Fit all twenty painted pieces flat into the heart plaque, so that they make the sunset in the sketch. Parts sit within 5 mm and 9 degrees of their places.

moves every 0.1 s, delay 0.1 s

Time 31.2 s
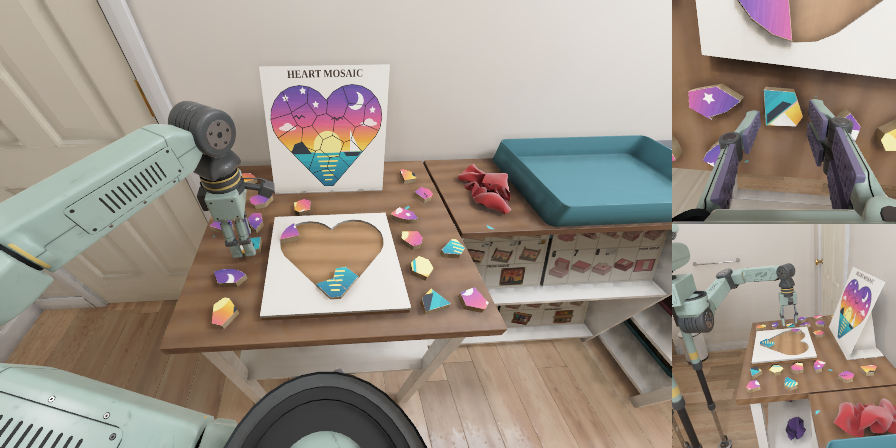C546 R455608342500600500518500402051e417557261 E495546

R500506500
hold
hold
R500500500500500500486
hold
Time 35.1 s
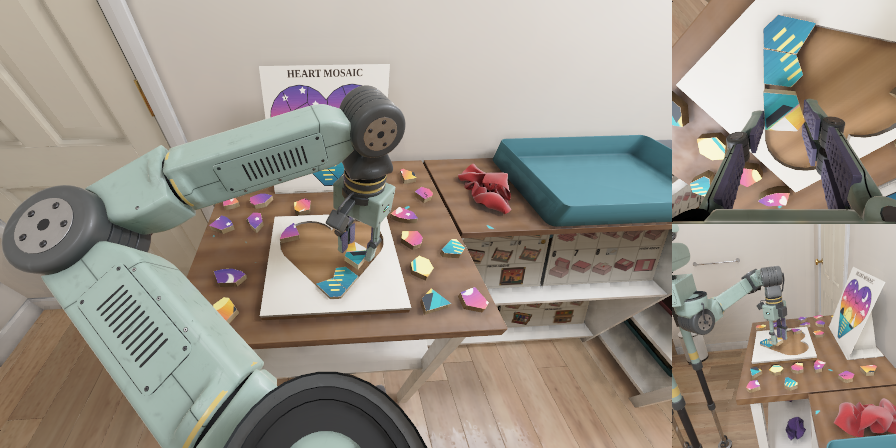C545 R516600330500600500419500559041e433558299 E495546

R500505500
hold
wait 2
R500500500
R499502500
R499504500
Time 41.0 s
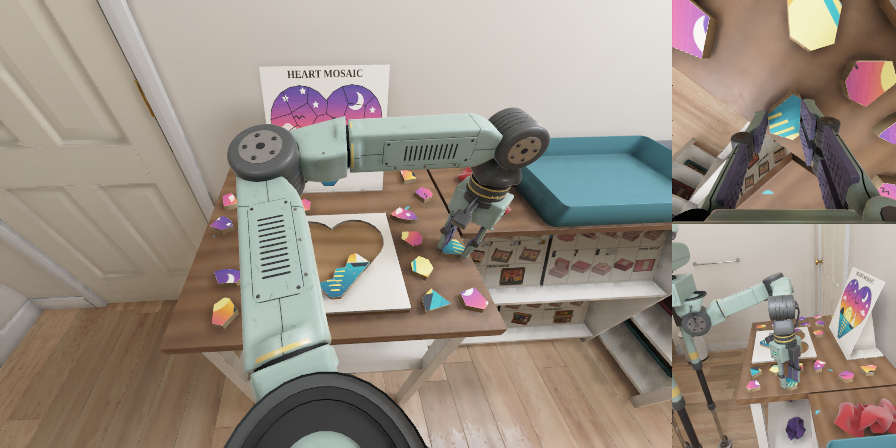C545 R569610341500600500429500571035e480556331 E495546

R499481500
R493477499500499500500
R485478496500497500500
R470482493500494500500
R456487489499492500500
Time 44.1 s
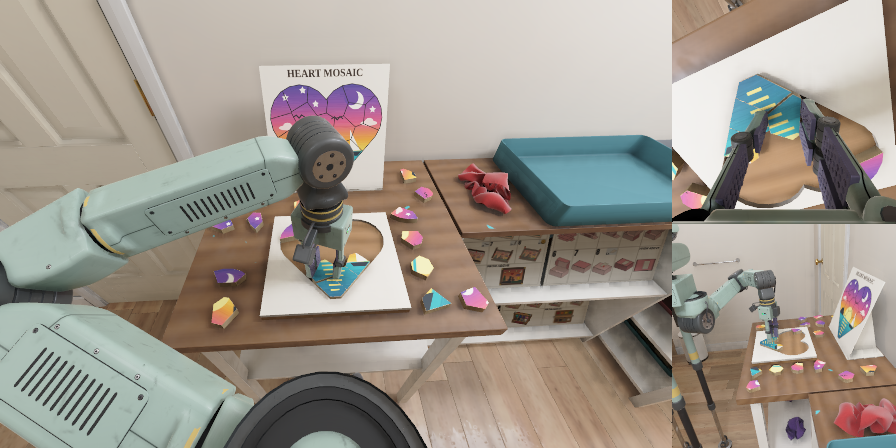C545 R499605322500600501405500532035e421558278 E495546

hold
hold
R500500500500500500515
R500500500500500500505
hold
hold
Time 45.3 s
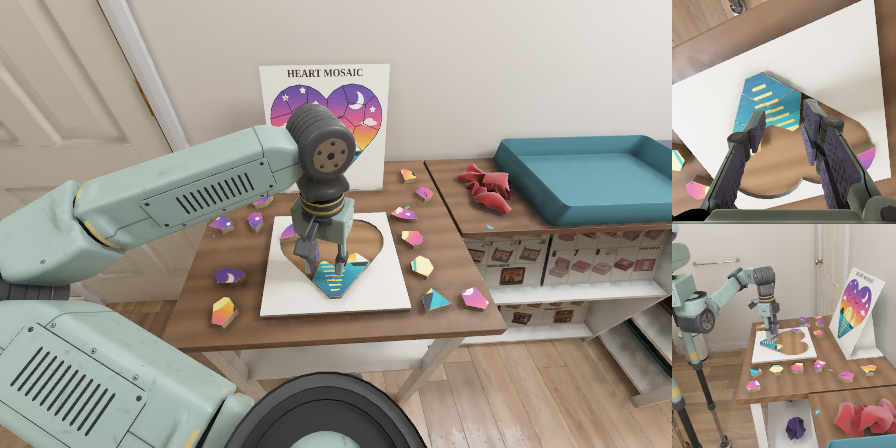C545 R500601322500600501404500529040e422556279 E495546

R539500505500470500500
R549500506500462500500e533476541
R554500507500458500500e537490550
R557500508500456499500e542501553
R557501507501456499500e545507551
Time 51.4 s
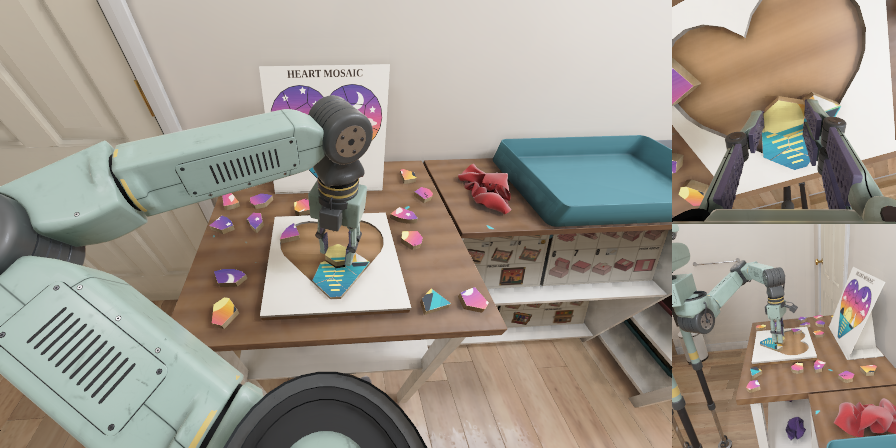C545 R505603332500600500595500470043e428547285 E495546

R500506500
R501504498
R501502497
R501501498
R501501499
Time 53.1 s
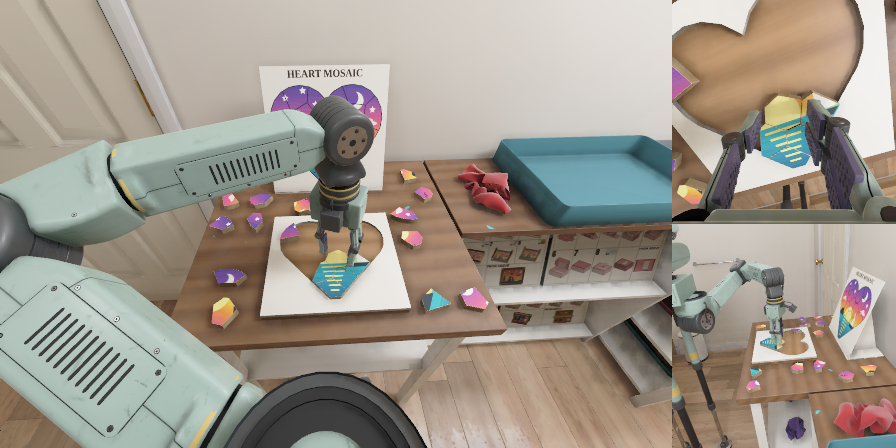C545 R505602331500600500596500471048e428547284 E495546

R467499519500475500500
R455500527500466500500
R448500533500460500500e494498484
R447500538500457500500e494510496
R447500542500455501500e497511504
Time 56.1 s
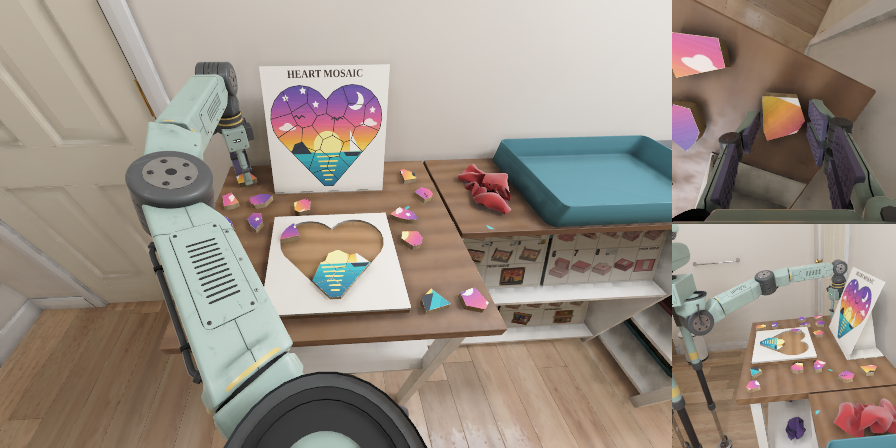C545 R438610406500600500453500589050e451558317 E495546

hold
hold
hold
R500501500500500500495
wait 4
R500491500
R500481500
R499476497500505500500
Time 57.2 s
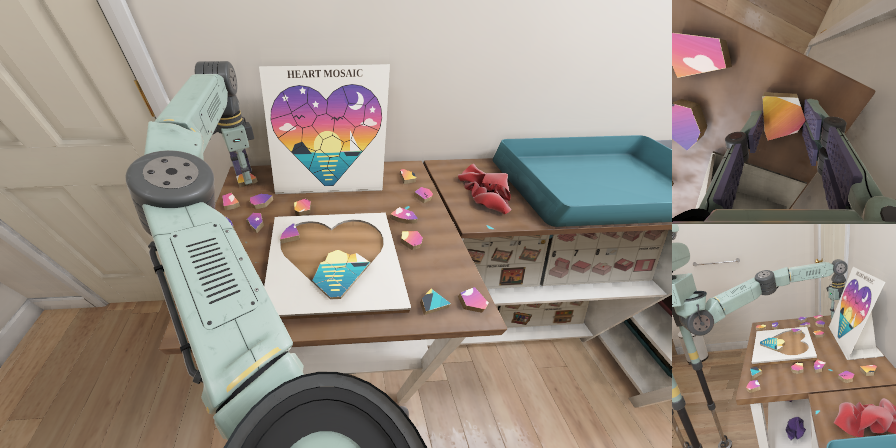C546 R438609406500600500454500589043e451557317 E495546

R498477492500512500500
R497481485500522500500
R499486479500532500500
R503493474500540499500
R509498471499545499500
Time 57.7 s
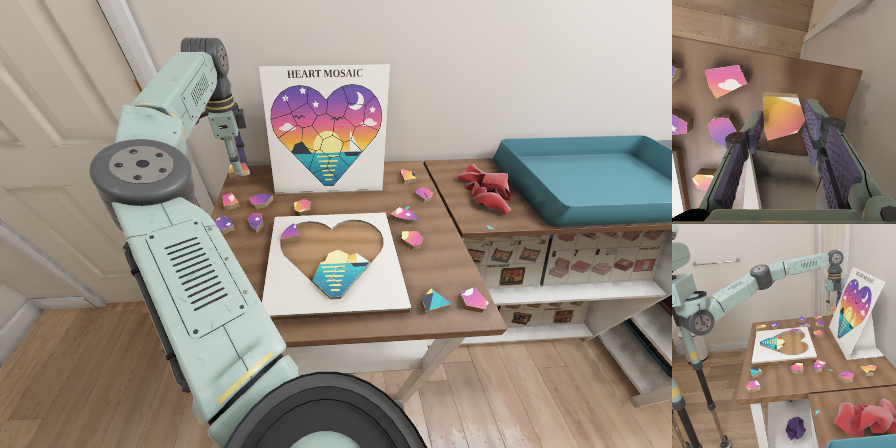C545 R438598400500600500484499599043e446551311 E495546

R514500470499548500500
R517500472499548499500
R520500474499549499500
R522501477499548499500
R523501478499548499500
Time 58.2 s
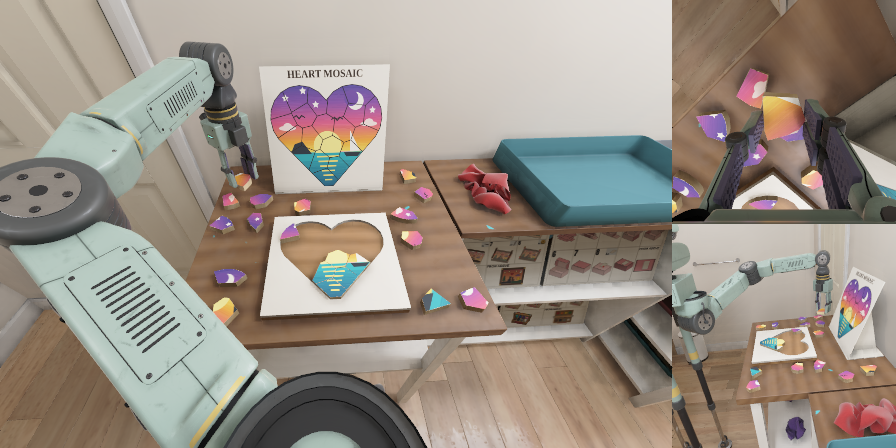C545 R445598385500600500567500575043e434548295 E495546

R524500478499548499500
R525500479499549500500e491508491
R526500480499549500500
R526501481499548499500
R527500481499548499500
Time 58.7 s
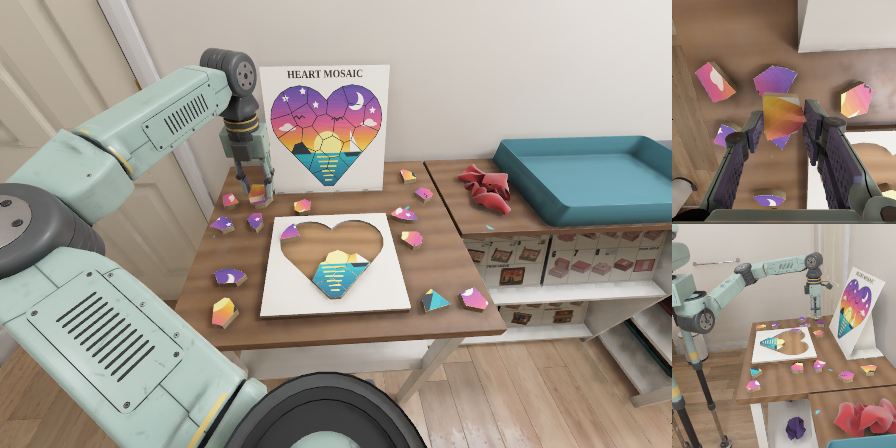C545 R459598373499600500600501492043e429551289 E495546

R526500482499547499500
R527500482499548500500
R527500483499548500500
R529500483500549499500e500501500
R528500484499549499500e502495500
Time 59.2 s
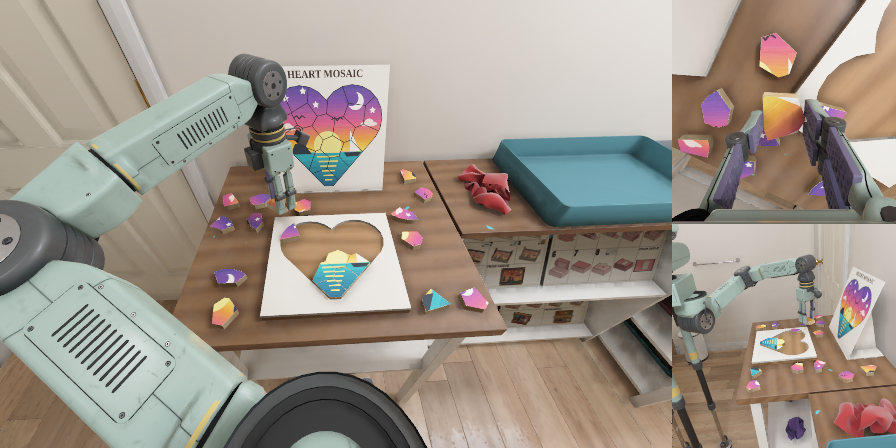C545 R475598362499600500547501412043e427554288 E495546

R527500484499548500500
R529500484499548500500
R529500484499549499500e504497505
R528500484499549499500e505494505
R529500484500549499500
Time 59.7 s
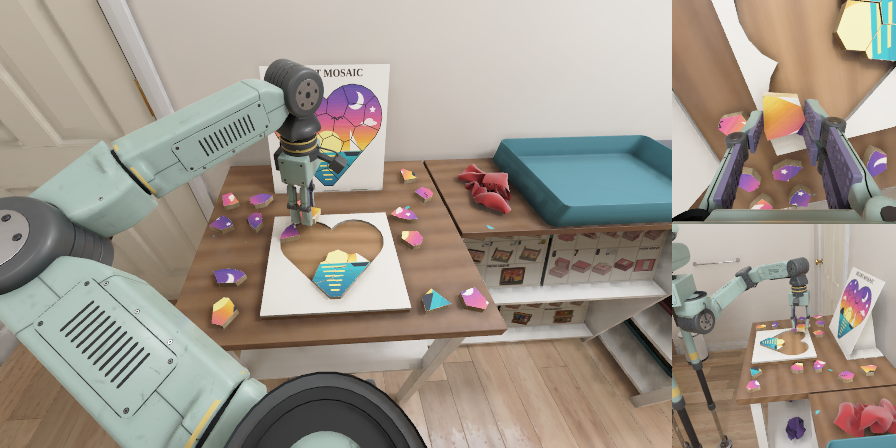C546 R490598353499600500459500409043e429553290 E495546

R529500485500548500500e505506512
R529500486499548500500e508495510
R528500486499548500500e508497511
R529500485499549499500e509507516
R529500486500548499500e511502515
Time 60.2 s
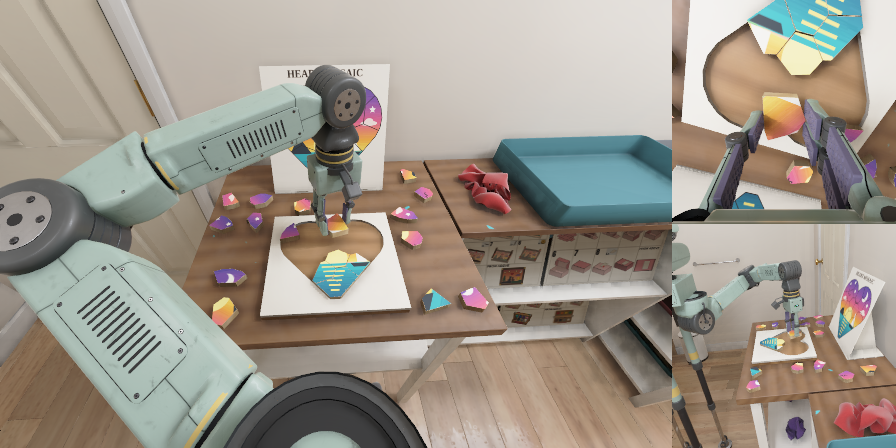C545 R505598346500600500405500469043e432553296 E495546

R529500486500547500500e512495513
R526500487500543500500e513499515
R521501489499536500500e510507515
R515505492499527500500
R510509496500516499500
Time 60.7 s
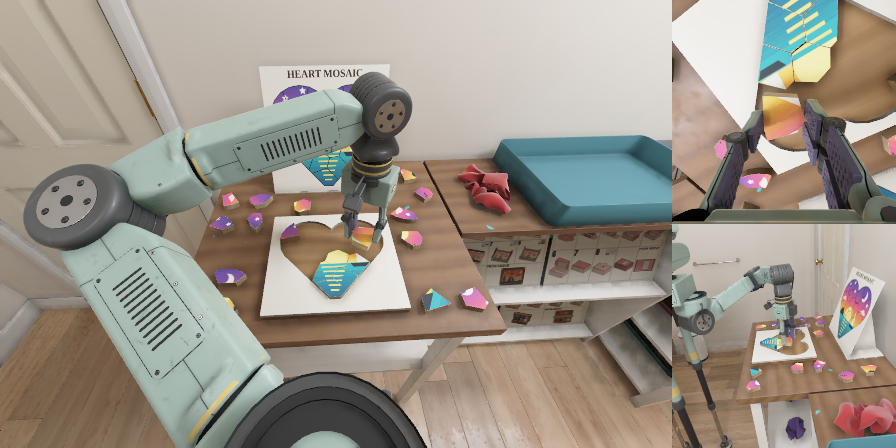C545 R519598339500600500413500549043e438554304 E495546

R505510498500507499500
R501508500
R500504500
hold
hold
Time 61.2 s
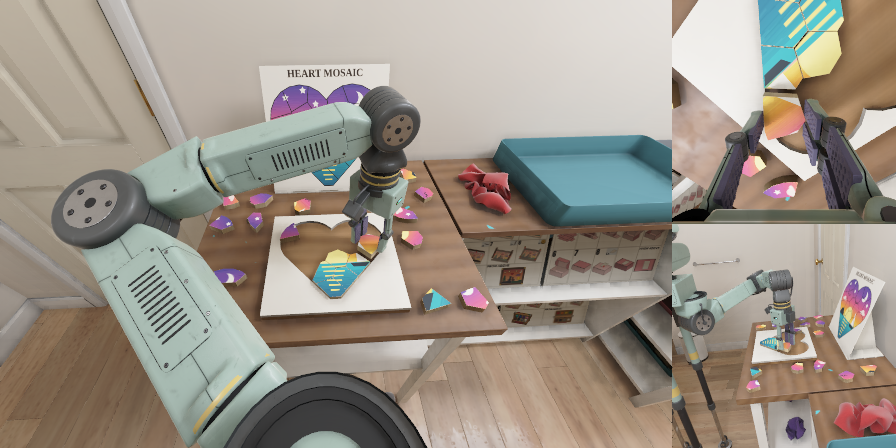C545 R522602338501600500421500562043e439558306 E495546

hold
R499501500
R498502500
R499504500
R500505500
R500508500
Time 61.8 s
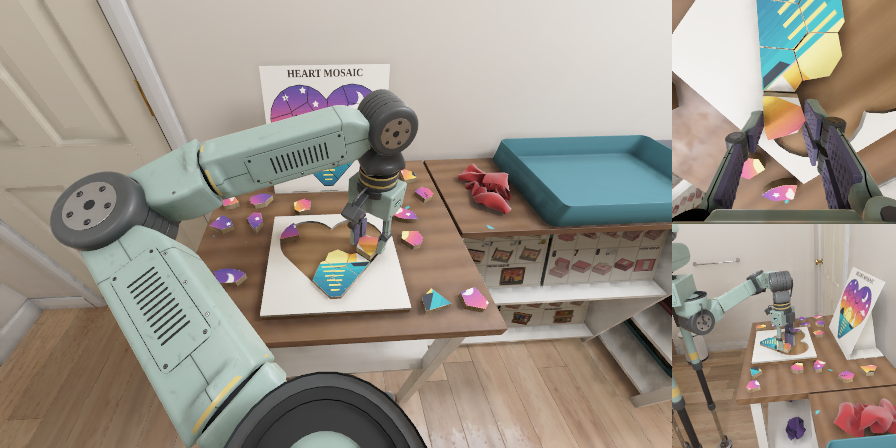C545 R522603338501600500421500561043e438558306 E495546

R500509500
R500507499
R501503498
R501501498
R500501499
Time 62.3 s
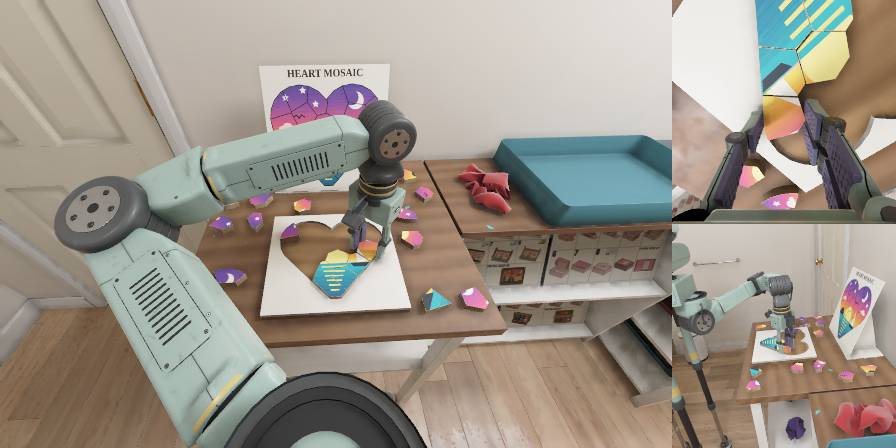C545 R522606337500600500421500561043e438560306 E495546

hold
hold
hold
R500500500500500500515
R500500500500500500505
hold
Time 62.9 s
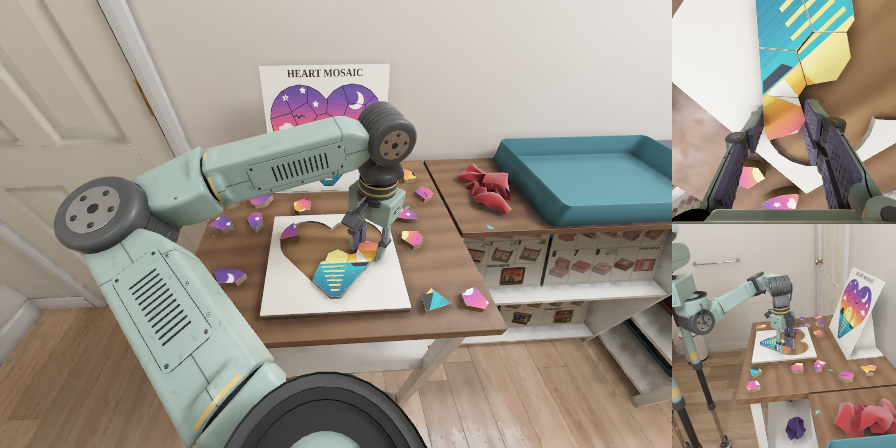C545 R522607337500600500421500562046e438560306 E495546

hold
R500496500
R500489500
R502485501500497500500
R504487504500493500500
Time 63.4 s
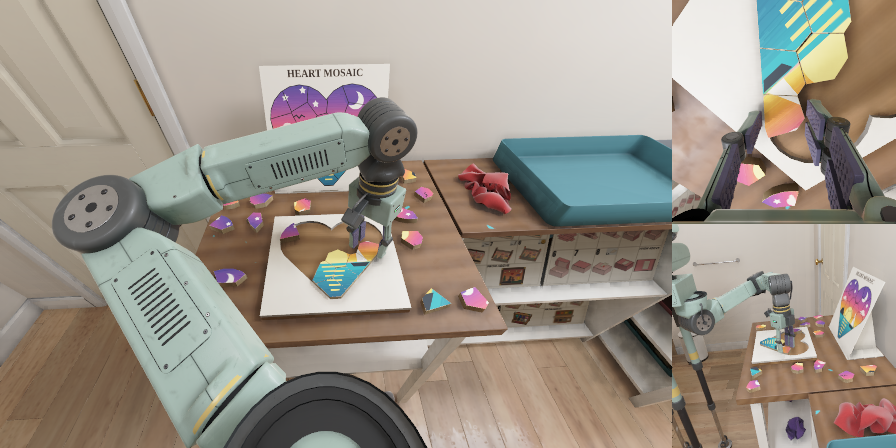C546 R522604337501600500421500561048e438559306 E495546

R507491510500484500497
R512496517500474500500
R516500522500465500500
R520500526500458500500
R521500527501455500500
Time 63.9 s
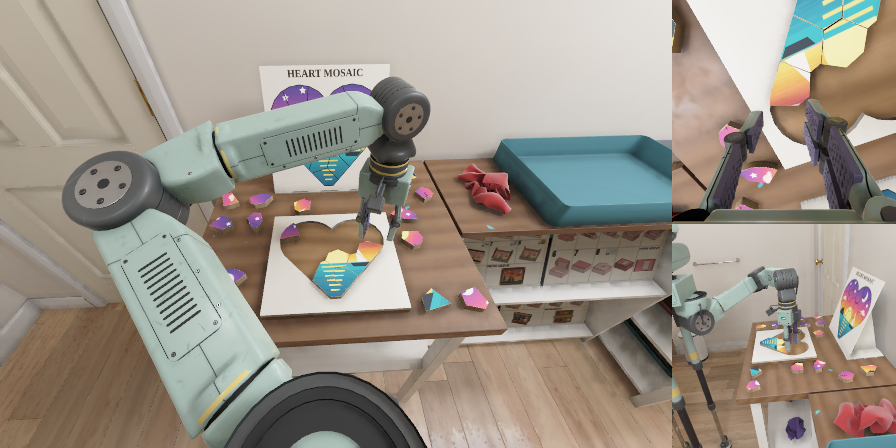C545 R527600344500600500404500527045e444553310 E495546

R522500528501454500500e527480512
R522500529501454500500e526493516
R522500528501454500500e526501518
R520502526501456500500e525499515
R518504524501461500500
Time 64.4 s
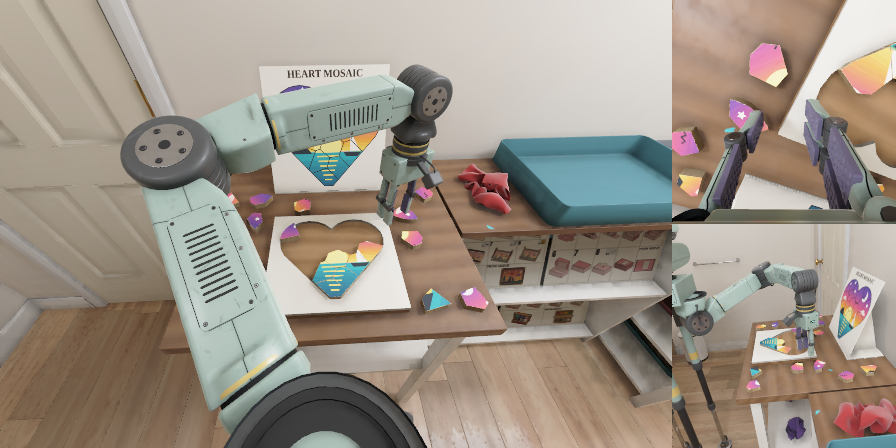C545 R538601360500600500417500445045e459547318 E495546

R514507519501469500500
R509512512501480500500
R505511506501489499500
R502506502
hold
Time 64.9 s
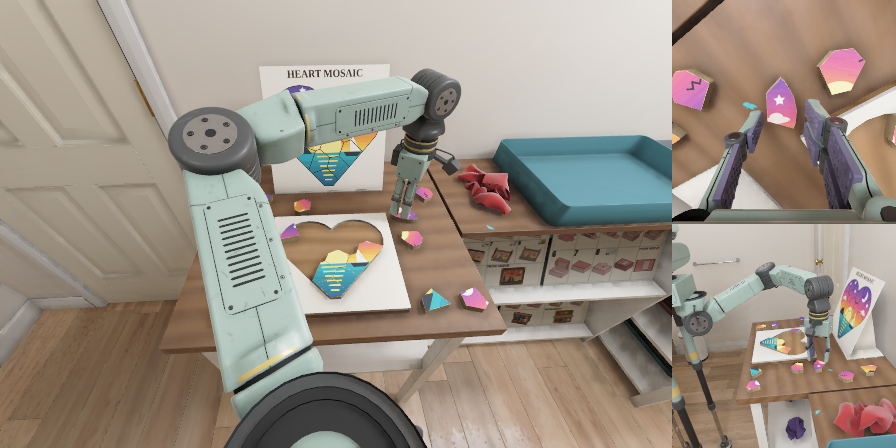C546 R545605368500600500454500411045e467547323 E495546

hold
hold
R500505500500501500500
R500510501500502500500
R501512501
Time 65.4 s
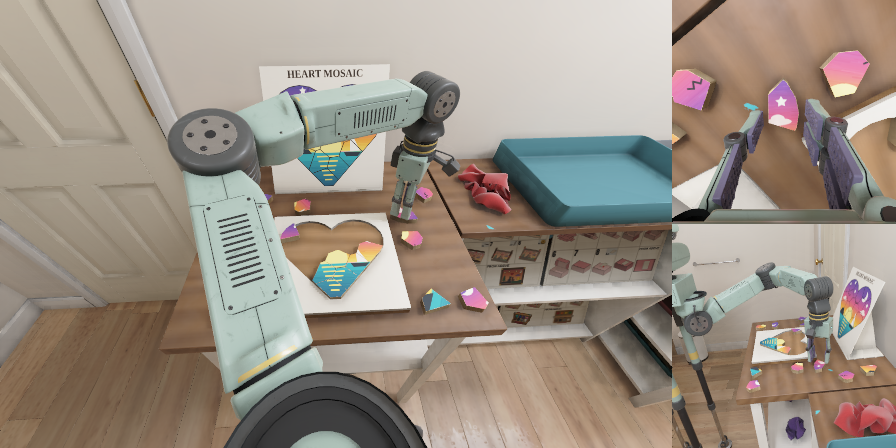C545 R545607369500600500453500412045e467548323 E495546

R500511500
hold
R500502500
hold
R500500500500500500487
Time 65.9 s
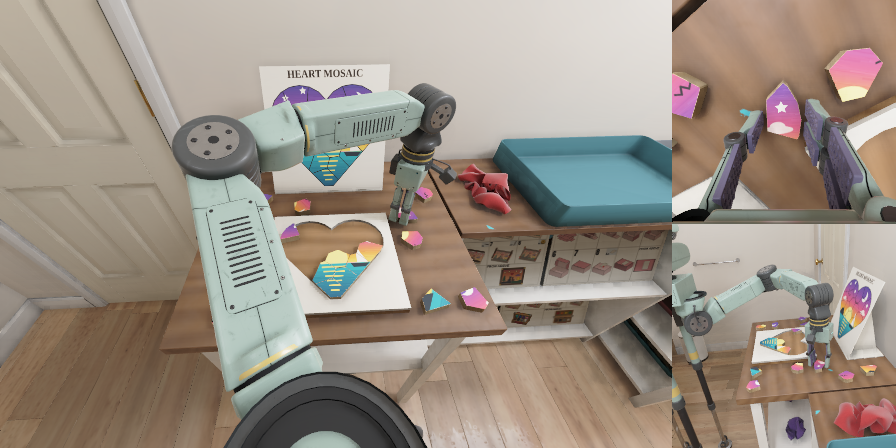C545 R545611369500600500452500412045e467550324 E495546

R500500500
hold
hold
hold
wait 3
R500490500
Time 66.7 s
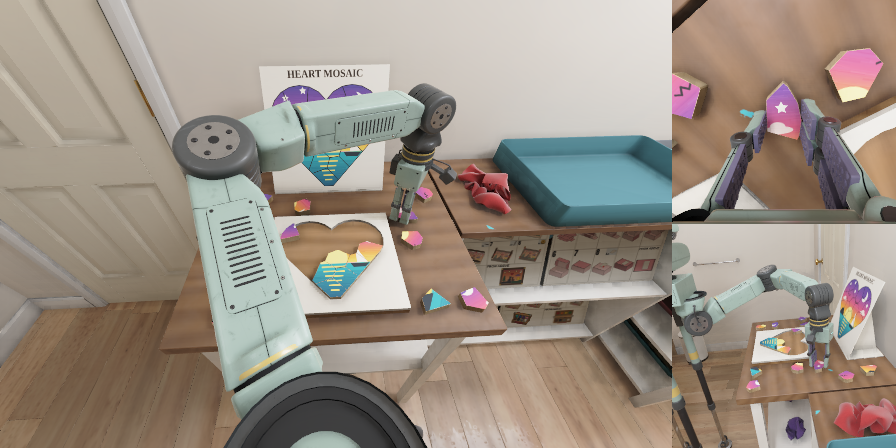C545 R545611369500600500452500412036e467550324 E495546

R500481500
R498477498500495500500
R496478496500489501500e498495497
R493481492500480501500e493499496
R490488489500470500500e489495492
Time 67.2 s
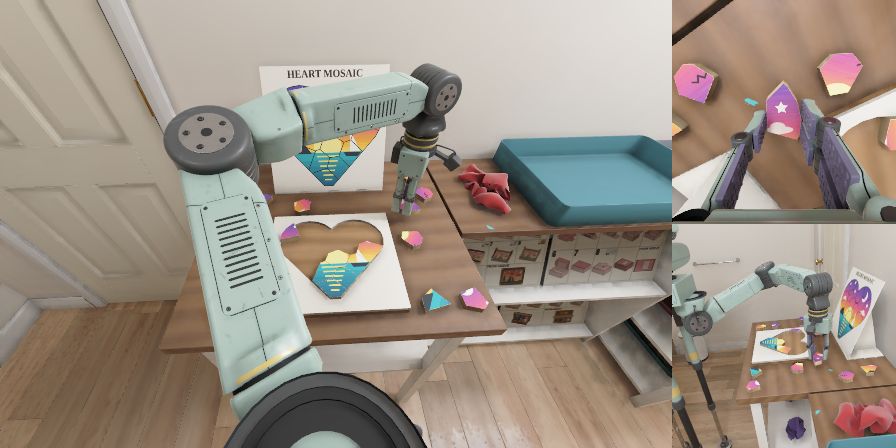C545 R544601368500600500460500408036e466546322 E495546

R487494486500462500500e485499492
R485498484500458500500e483501491
R485500484499456500500e483501490
R485500483499455500500e482503490
R485500483500455500500e484497488
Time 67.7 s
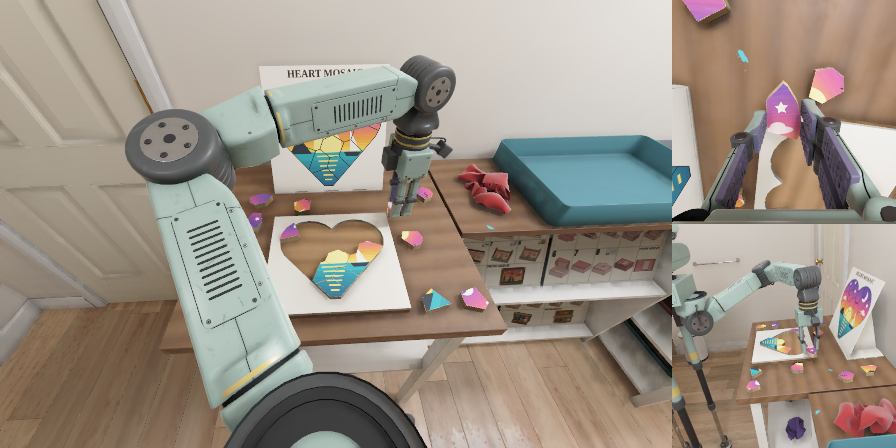C546 R537598360500600500529500404036e458545317 E495546

R485500484500455500500e484498488
R485500483499454500500e483501488
R485500483499456500500e484498486
R486500485500461500500e487503490
R488500487500466500500e488504491
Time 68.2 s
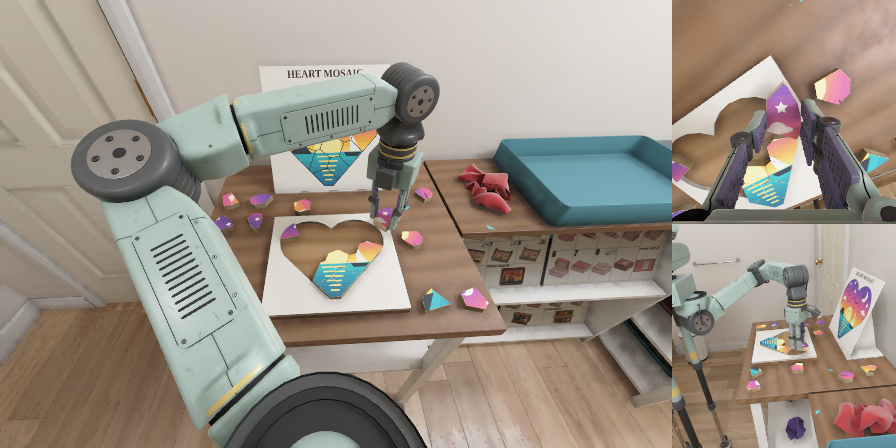C546 R529598351500600500591500459036e449545310 E495546

R492505491499475500500e492501493
R495509495499485500500
R498510498500493501500
R499508499
R500504500500500500500
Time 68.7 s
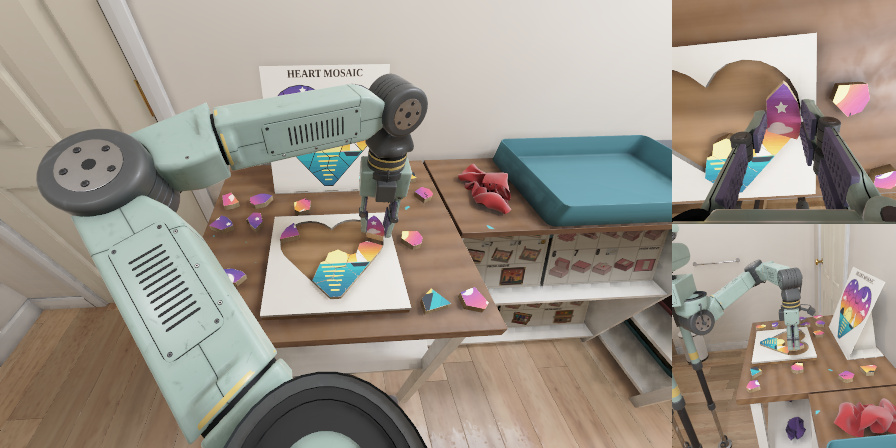C545 R525601346500600500600500498036e445546307 E495546

hold
hold
hold
R501502501
R501504502
R501505501
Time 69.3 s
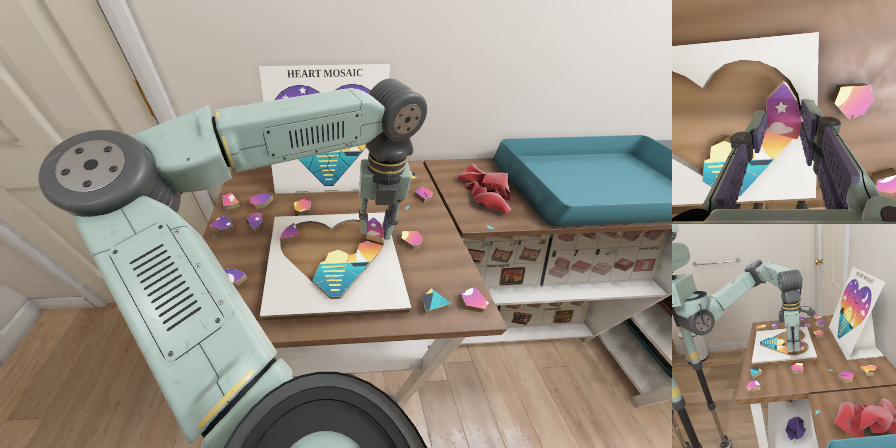C545 R525602346500600500600500498036e445546307 E495546

R500505500
R500507500
R500509500
R501507500
R502504500
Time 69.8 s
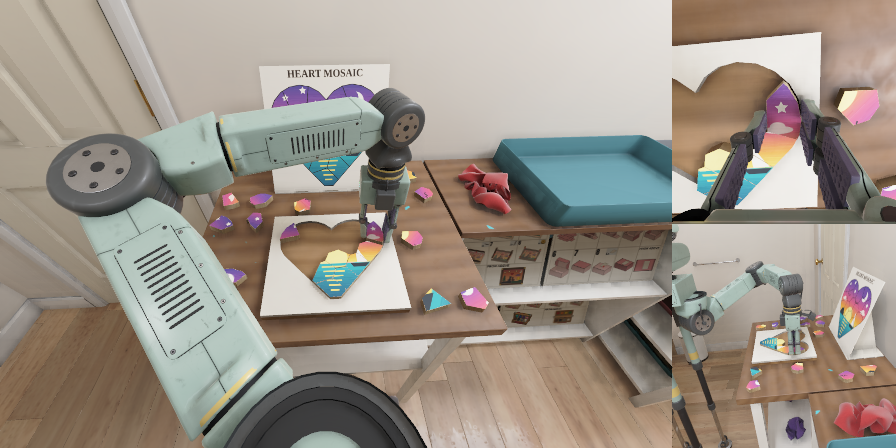C545 R526606347500600500600500498036e445548308 E495546

hold
R501501500
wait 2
R500501500500500500515
R500501500500500500506
hold
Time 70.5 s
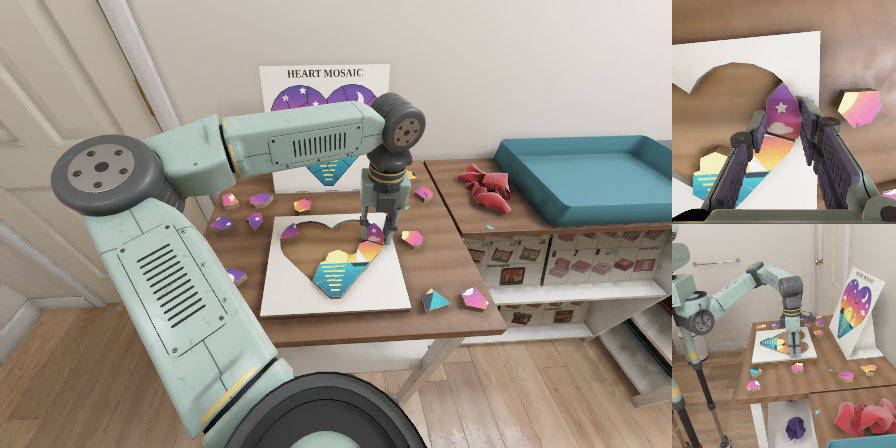C545 R526607347500600500600500498036e445548308 E495546

hold
R500495500
R500488500
R497485499500498500500
R491486497500494500500
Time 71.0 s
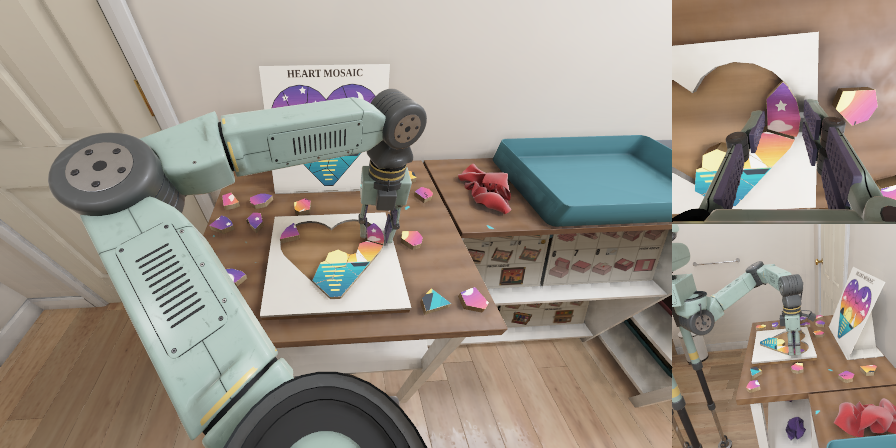C546 R526605347500600500600500498042e445547308 E495546

R480490494500488500500
R467496489500480500500
R455499485500473500500e468503463
R447500483500468500500e463516459
R443500482500465500500e465514452
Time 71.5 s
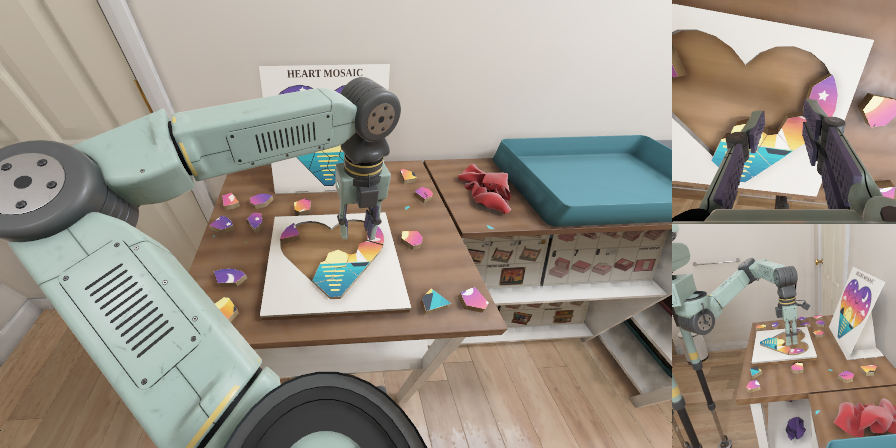C545 R512600342500600500596500527042e435545295 E495546

R443501482499465500500
R441500481499464500500
R441500481499464500500
R442500481499465501500
R441500481499465501500
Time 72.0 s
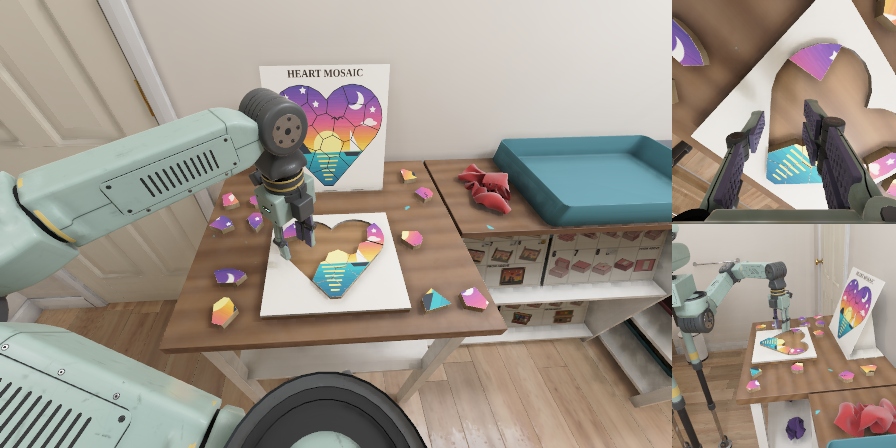C545 R481600332501600500559499581042e420548265 E495546

R446501483500467501500e496501452
R451504484500470501500
R463508488499478501500
R475513493499485500500
R488511497500492500500
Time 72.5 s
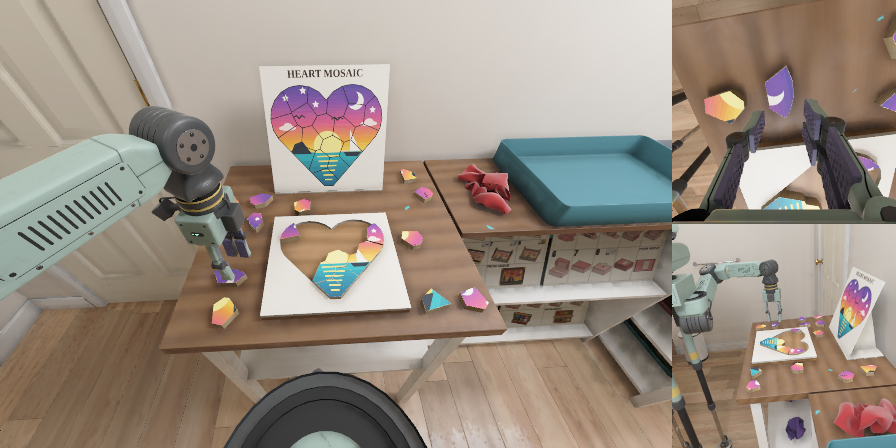C545 R454602322500600500505500600042e418549239 E495546

R495505499
hold
R500500500
hold
R500503501
